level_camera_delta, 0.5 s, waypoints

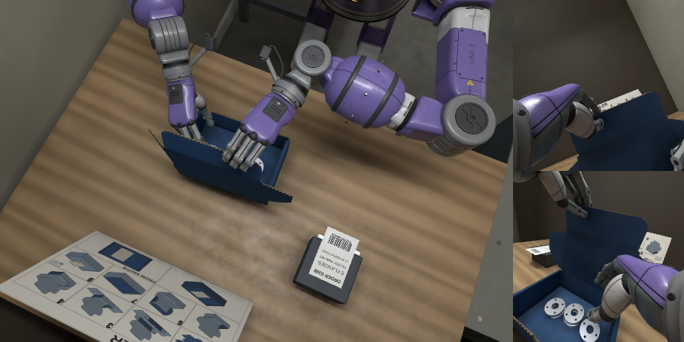R -121 851 349, 35 89 -28, -18 -23 -96, 50, tips 15 14 125, 24 80 126, 6 79 126, -10 40 66. L -50 717 250, -53 70 -48, 28 68 68, 0, tips 18 -48 119, 22 -60 125, 4 -58 125, -12 -57 121. Base. Camera 1792, -1 96 29, 100 1 0

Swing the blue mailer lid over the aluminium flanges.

R495509512516474530508t500496500i500504500m500504500r500500500 L495506489494500502500t501485492i499518492m501506497r500501499 B500500500
